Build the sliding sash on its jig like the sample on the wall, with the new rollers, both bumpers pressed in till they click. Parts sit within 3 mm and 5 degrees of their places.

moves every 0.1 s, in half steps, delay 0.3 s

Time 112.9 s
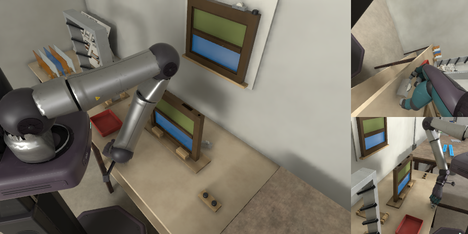C543 R437704403520590539411500546039t515509625i515582625m506544574r490540566l479539559e490579390

R500500498t500504500i500495500
Rt501503500
Rt501511499i501489498m500499497r500500498l500500498
Rt501519497i502481496r500500497
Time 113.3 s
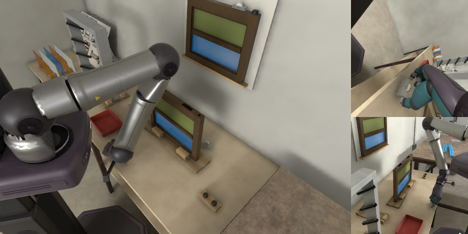C543 R437704403520590539411500546032t515512625i515576626m506544574r490540566l479539559e490579390

Rt502522496i503479495m500500497r500500497l501500497
R498496498t501523496i503477495m500500497r500500497
R498490498i503477494m500500497r500500497l501501498
R498480498m500500497r500500497l500500498
R498470498m500500497r500500497l500500498
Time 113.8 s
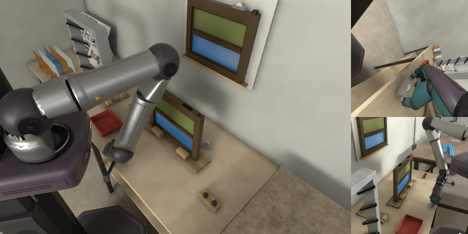C543 R438705403520590539411500546030t515514624i515575625m506543571r490540563l479539557e490579390

R498460498
R498456500m500500497r500501497l500501498
R498466500
hold
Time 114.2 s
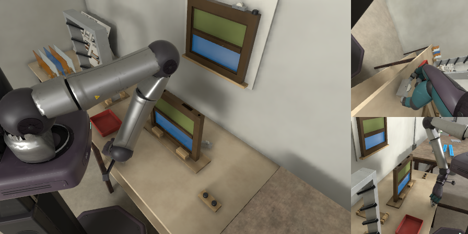C543 R437702403520590539411500546030t515514624i515574625m506544567r490540560l479540554e490576390

R498494498m500501498r499501499l500501499
hold
hold
R504476502500502500500r500502499
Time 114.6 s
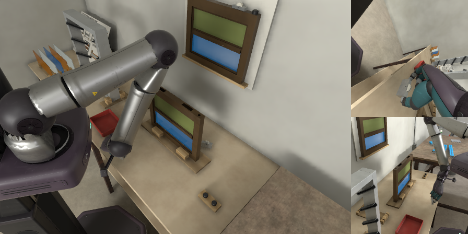C543 R437696403520590539411500546030t515514624i515574625m506544565r490541557l479541552e489570390

R512452508500504500500
R525420523500510500500
R537402537500512500500
R548392550500514500500
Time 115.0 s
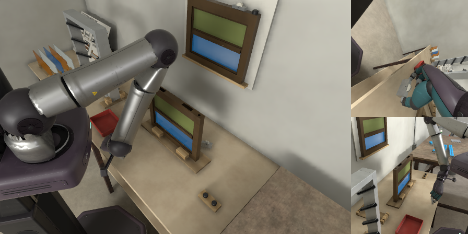C543 R438695403520590539411500546030t515514624i515574625m506545563r490542556l478541551e489569389

R556394556500516500500
R562396560500516500500
R564398563500516500500
R566400565498516500500
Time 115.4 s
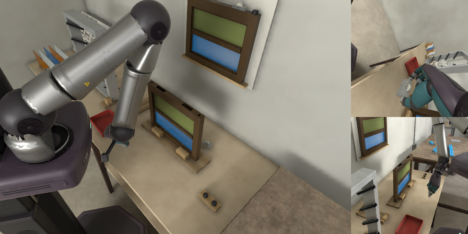C543 R443679409523590537414500552030t515514624i515574625m506545563r490543556l478541551e483548384

R567404567498516500500
R567406567500516500500
R569408569500516500500
R571408569500516500500
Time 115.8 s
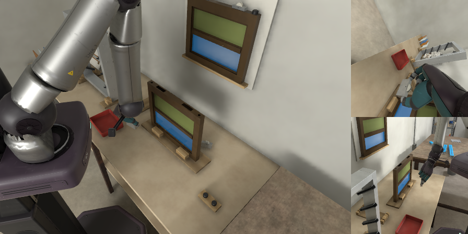C543 R455662420526590534420500560030t515514624i515574625m506545563r490543556l478541551e470527376

R573412571500516500500
R573418569500516502500
R571430567500516502500
R558452552500512500500
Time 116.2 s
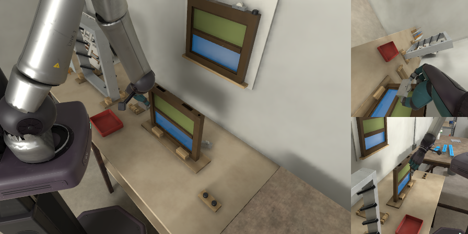C543 R468646432529590531426501567030t515514624i515574625m506545563r490543556l478541551e457516371

R543476536500508500500
R523492517
hold
R500498500500502498500
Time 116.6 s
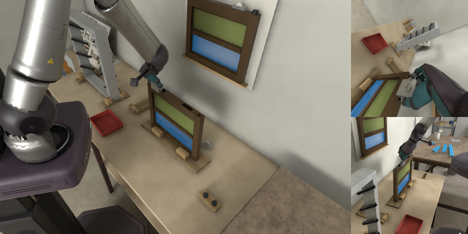C543 R480633444531591528432501573030t515514624i515574625m506545563r490543556l478541551e452513373

R498498498
hold
hold
R500500500498500508500
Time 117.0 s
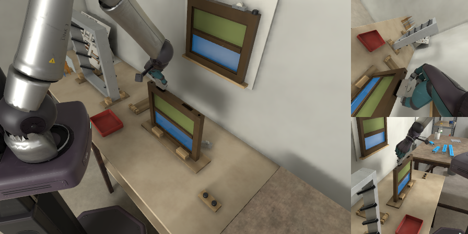C543 R484632447532591527433501575030t515514624i515574625m506545563r490543556l478541551e452514374

R502500500495498514500
R504502502493498520500
R506502500491498520500
R506504500491500520500
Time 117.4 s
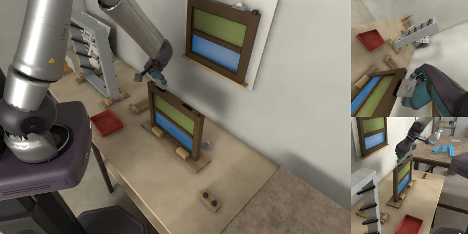C543 R483632447531591527434501575030t515514624i515574625m506545563r490543556l478541551e452514374

R504504500493500518500
R502506498496502512500
R500506498
R500504498
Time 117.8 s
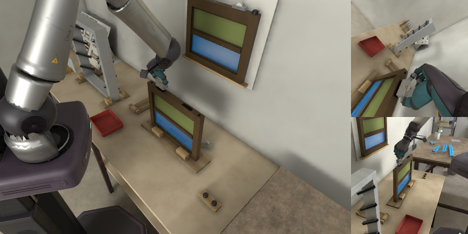C543 R484633448520595522433496574030t515514624i515574625m506545563r490543556l478541551e455517377

R500504498
R502502496
R504502496
R500502494502498492500
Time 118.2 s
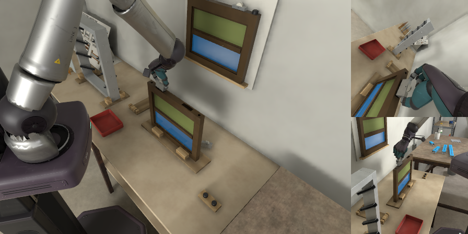C543 R484635448515597520434494575030t515514624i515574625m506545563r490543556l478541551e456518379

R494504494507498484500
R490504494509498478500
R488506496509500478500
R490508496507500480500
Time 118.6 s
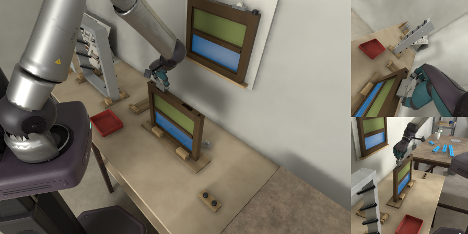C543 R485635448516597521434495575030t515514624i515574625m506545563r490543556l478541551e457519379

R490512496507500486500
R494512496504500490500
R496510496502500496500
R498506496
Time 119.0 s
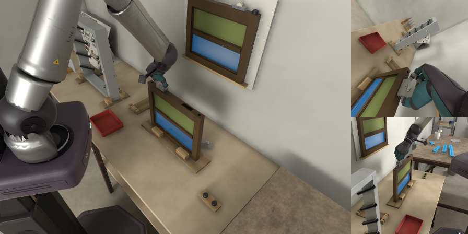C543 R484637447528593525433500574030t515514624i515574625m506545563r490543556l478541551e456517377

R498504498
hold
R498500498
hold
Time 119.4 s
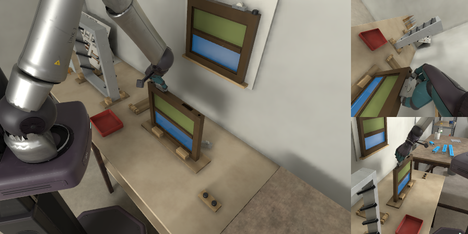C543 R484639447531591527433501574030t515514624i515574625m506545563r490543556l478541551e457517376

hold
Rt501512499i501488498
Rt500501500i500500501
Rt500498500i500502500
Rt500496500i500504500
Rt500492500i500510500m500499503r500499502l500499502
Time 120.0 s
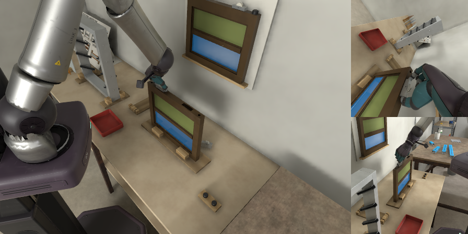C543 R484639447531591527433501574030t515514625i515574625m506545563r490543556l478541551e457518376

Rt500494500i500511500m500500506r500500504l500499504
Rt500499499i501509499m500499507r500499503l500499503
Rt500502500m500500506r500498506l501498503
Ri500499500m500500505l501498503
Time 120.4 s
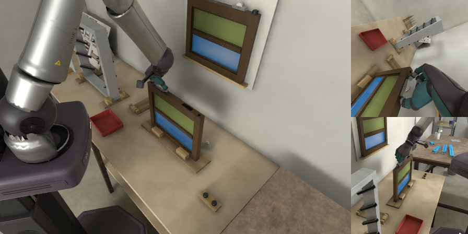C543 R484639447531591527433501574038t515509625i514580626m506544564r490543557l478541552e457518376

Rr500499505l501499503
Rr500500502
Ri500498500r500500502l500500501
Ri500499500m500500501l500500501
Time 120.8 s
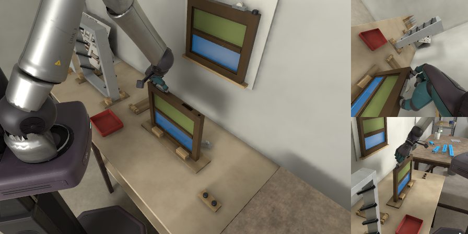C543 R484639447531591527433501574043t515508624i515588625m506544572r490540563l479539557e457518376

hold
R498494498l500501501
R498486498
R498474498
R498462498
R508458502500498500500t500497500i500503500
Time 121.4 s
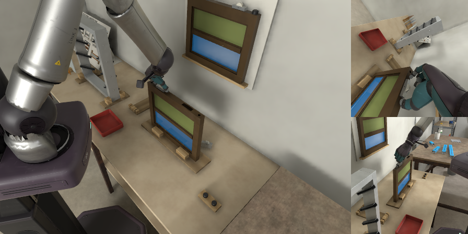C543 R484639447531591527433501574041t515508625i515585625m506544574r490540566l478539559e457517376

R526462511500494498500
R555474516502490498500
R589488516502486498500
R614504506504484500500
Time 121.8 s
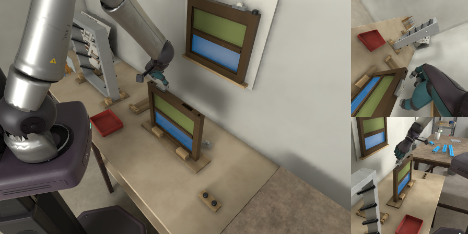C543 R484633448531591527433501574043t515507625i515587625m506544574r490540566l478539560e453515375

R624522493504482500500
R621540481504482498500
R615554472504482496500
R607566466504482496500
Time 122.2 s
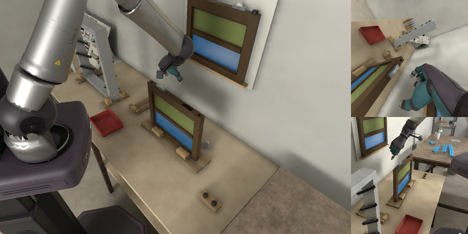C543 R500631450529591531427500568045t515505625i515588625m506544574r490540566l478539560e458519378

R600574460504482498500e588596497
R592584456504482498500e584602491
R582590453504482498500e576606489
R570598451504480496500e568612491
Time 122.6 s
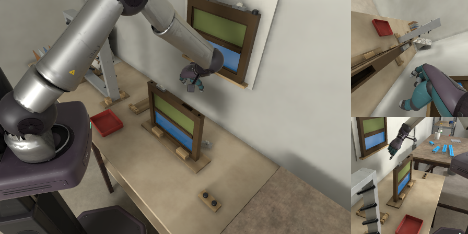C543 R521641446526589536419500559045t515505625i515588625m506544574r490540566l478539560e473532380

R558604448504480496500e561614488
R544610448504482498500e553616486
R528616445504482498500e545614484
R510616448504482498500e535608485
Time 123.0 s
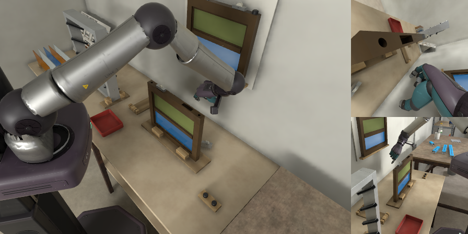C543 R534655440523589540414499550045t515505625i515588625m506544574r490540566l478539560e487551379

R496614450502482496500e527596481
R486598457502486496500e519578485
R483572467502490498500
R485544481502492498500
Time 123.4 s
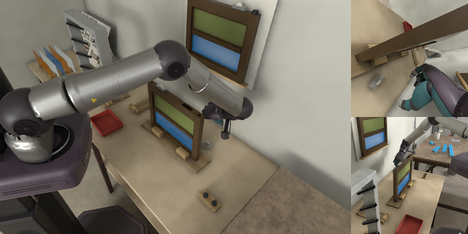C543 R540678430518587545408499539045t515505625i515588625m506544574r490540566l478539560e495570376

R492520490
hold
hold
hold
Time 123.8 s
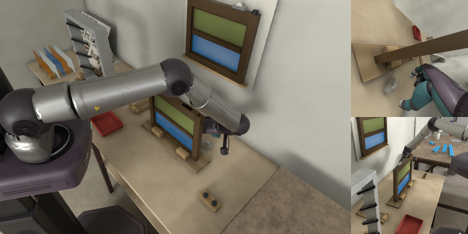C543 R537690425516586548405500532045t515505625i515588625m506544574r490540566l478539560e498581374

R498518498500500502500
R498540500498498502500
R496558500
R498558500
R498548498
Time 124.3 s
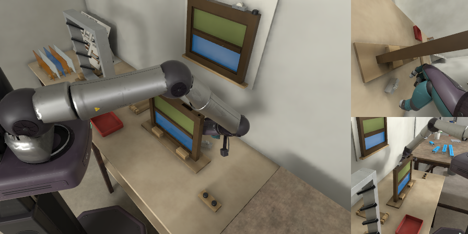C543 R537693425516587548405500532045t515505625i515588625m506544574r490540566l478539560e498583374

R498534498
R498520498
R498510498
hold
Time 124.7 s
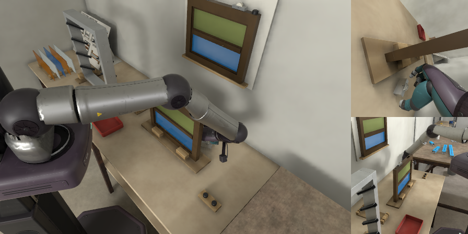C543 R537702425515587547405499531045t515505625i515588625m506544574r490540566l478539560e498593375

hold
R500498498
hold
hold
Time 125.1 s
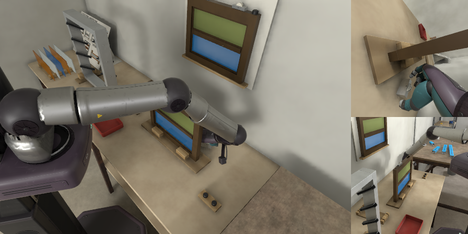C543 R537705425515587547405500531045t515505625i515588625m506544574r490540566l478539560e497596375

Rt500503500i500495500
R498498498
Rt500503500i500495500
Rt500503500i500495500
Ri500495500
Rt500503500i500495500
Rt500503500i500495500
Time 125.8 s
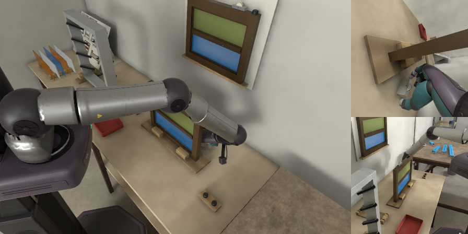C543 R537705425515587547405500531040t515508625i515583625m506544574r490540566l478539560e497597375

Rt500503500i500495500
Rt500504500i500495500
Rt501502500i501497500
Rt501511499i501489498m500500498r500500498l501500498
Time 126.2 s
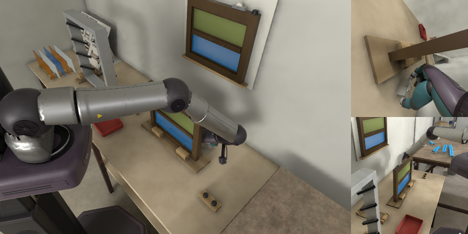C543 R537705425515587547405500531034t515511625i515577625m506544574r490540566l478539560e497596375

Rt501519497i502482496m500500497r500500497
Rt501522496i502479495m500500497r500500497l501500497
R498494498t502523496i503477495m500500497r500500497
R498488498m500500497r500500497l500500498
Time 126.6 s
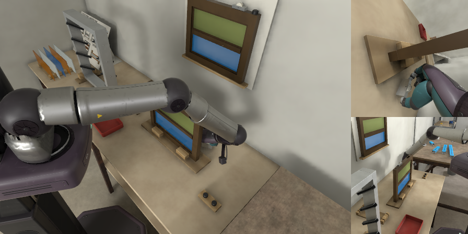C543 R537705425515587547405500531031t515513625i515574625m507544573r490540565l479539558e497596375

R498478498m500500497r500500497l500500498
R498468498t501523496m500500497r500500497l500500498
R498458498
R498454498m500500497r500501497l500501498
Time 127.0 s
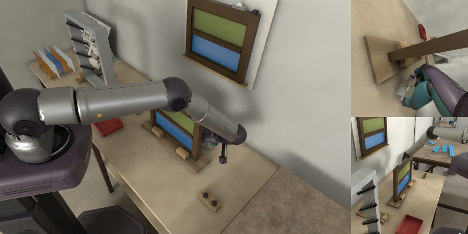C543 R537704425515587547405500531030t515514624i515574626m507544569r490540561l479539556e497596375

R498466498
Rm500500497l500501498
Rm500501498r500501499
hold
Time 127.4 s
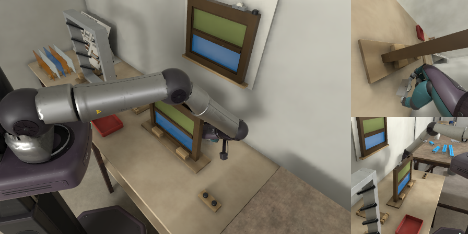C543 R537697425515587547405500531030t515514624i515574626m507544566r490540558l479540553e498589375

hold
R504478502500504500500m500500499r499501499l500501499
R512452508500508500500e502468494
R517416515500514500500
R519392517498518502500
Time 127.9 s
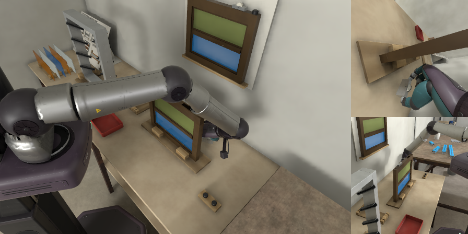C543 R537696425515587547405500531030t515514624i515574626m507545563r490541557l478541552e498587375

R515376519498520502500
R511370518496520502500
R501368514498522502500e470392497
R492368510498522502500e464390493
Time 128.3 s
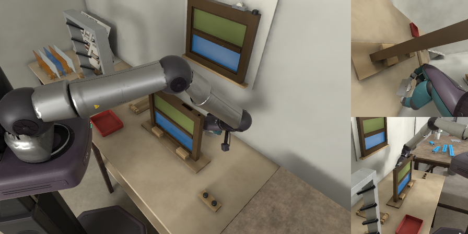C543 R540687427518587546407500536030t515514624i515574626m507545562r490542556l478542551e497577375

R480370503498522502500e456388490
R468372499496520502500e446386490
R452378492496520502500
R439386486498520502500
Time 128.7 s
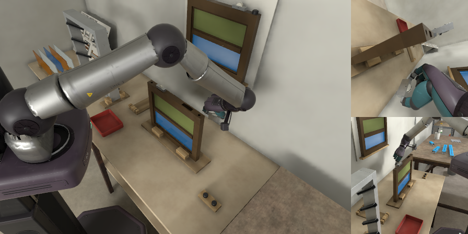C543 R541662430523588541413499550030t515514624i515574626m507545562r490542556l478542551e492558375

R421402475498522502500
R407422464498522502500
R398452454496520502500
R400482448496518504500
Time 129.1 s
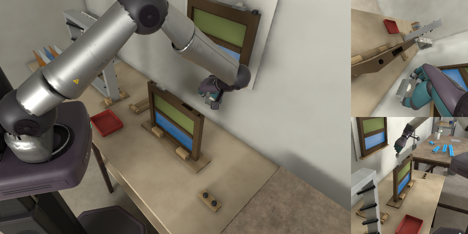C543 R534640429527589536420500560030t515514624i515574626m507545562r490542556l478542551e481537372

R420504455498514504500
R445512468498512502500
R471510481
hold
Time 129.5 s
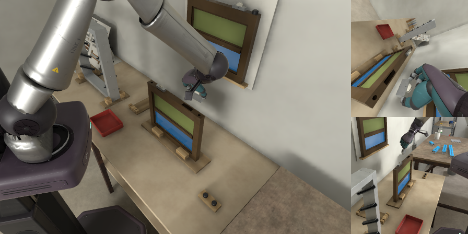C543 R518630422531590531429500570030t515514624i515574626m507545562r490542556l478542551e466520367

hold
R498498498t503523496i502477494r500501500
hold
R498498498502500500500
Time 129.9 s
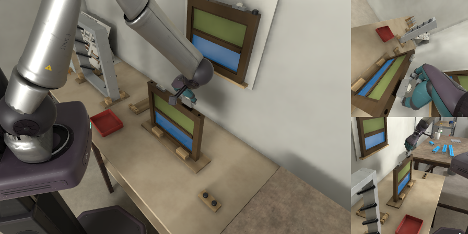C543 R511632418531591528432501574030t515514624i515574626m507545562r490542556l478542551e462517365

R498502496508500502500
R498506494512500504500
R500508494510500508500
R502506496504500512500t500523496
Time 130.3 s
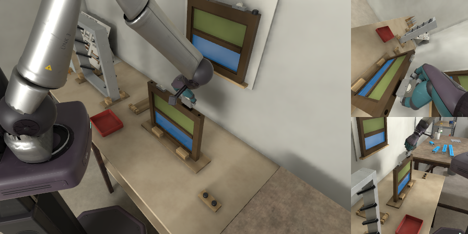C543 R511632418531591528432500574030t516514625i514574625m507545562r490543556l478542551e462517365

R502506498500500510500
R500506498
R500504498
R500504498
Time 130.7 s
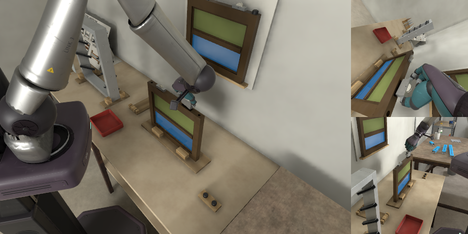C543 R511633418527590533433494574030t516514625i514574625m507545562r490543556l478542551e465519364

R502502498
R504502496500500498500
R500502496502500492500
R496504494505500484500e497494482
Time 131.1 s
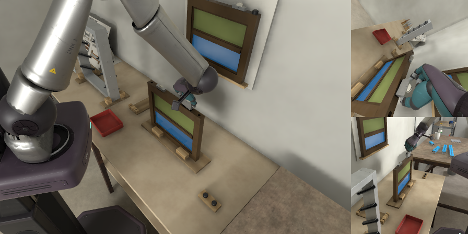C543 R511634418525591532433493574030t515514625i514574625m507545562r490543556l478542551e467520365

R490506494509500478500
R488508494509500478500
R488512494507500480500
R490514496505500484500
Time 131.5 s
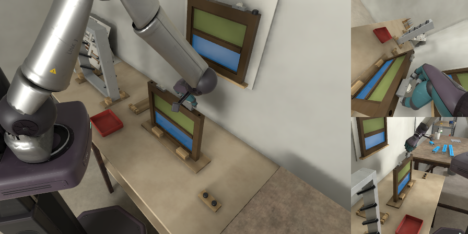C543 R512635418529590533433494574030t515514625i514574625m507545562r490543556l478542551e467520364

R494514498
R496508498502500496500
R498504498
R498502498
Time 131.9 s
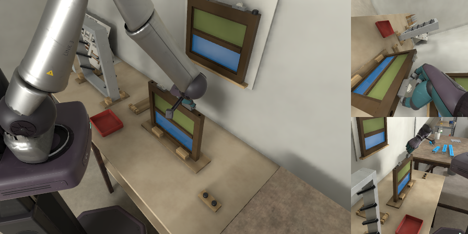C543 R510637417539584537432499573030t514514624i514574625m507545562r490543556l478542551e466519361

R498502498
hold
hold
hold
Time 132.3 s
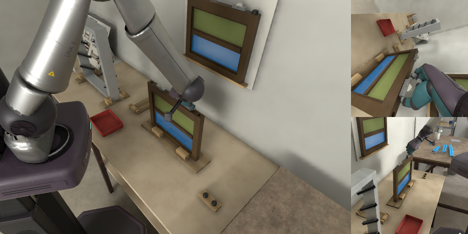C543 R510638417541583538432500573030t514514624i514574625m507545562r490543556l478542551e467519360

R498488498
R498478498
R498468498
R498468498
R498478498t501523496
